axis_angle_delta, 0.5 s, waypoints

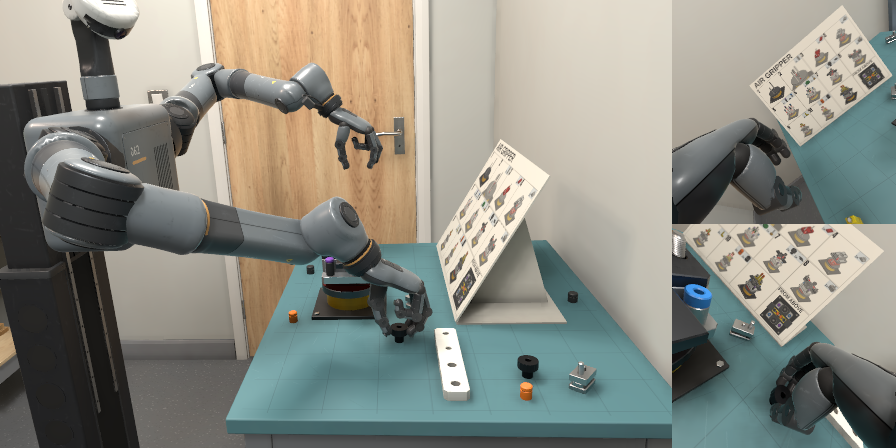R 599 -183 29, 0 0 -100, 97 25 0, 22, tips 17 27 123, 25 66 124, 6 65 125, -13 40 62. L 515 289 224, 0 0 -100, -100 1 0, 41, tips 17 -18 124, 26 -76 125, 6 -76 125, -13 -40 66. Base. Camera 595 -1046 467, -10 95 -28, 99 9 -6

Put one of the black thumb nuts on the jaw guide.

right position: 0.0 0.0 1.1; gripper: 0.7; thumb: 0.2 1.5 -0.4; index: -0.1 -0.7 -0.2; middle: 0.0 -0.8 -0.2; ring: 0.0 0.1 -0.5
left gripper: 4.1; thumb: 0.0 0.0 0.0; index: 0.0 0.0 0.0; middle: 0.0 0.0 0.0; ring: 0.0 0.0 0.0
base: 0.0 0.0 0.0
